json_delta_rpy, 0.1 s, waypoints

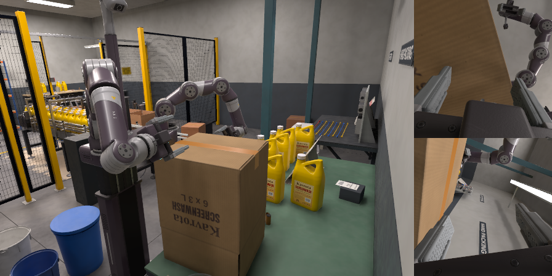R 442 -216 605, -1 100 0, -49 0 87, 94. L 382 220 447, 0 -100 -1, -50 -1 86, 93. Base. Camera 898 -793 806, -49 82 -29, 86 50 -3

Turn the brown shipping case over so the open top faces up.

{"right": {"position": {"x": -0.6, "y": 0.3, "z": -4.8}, "rotation": {"roll": 0.1, "pitch": 0.0, "yaw": 0.0}}, "left": {"position": {"x": 0.2, "y": 0.3, "z": -4.8}, "rotation": {"roll": 0.0, "pitch": -0.3, "yaw": 0.5}, "grip": 1.00}, "base": {"forward": -0.2, "left": -0.6, "turn_left": -0.1}}
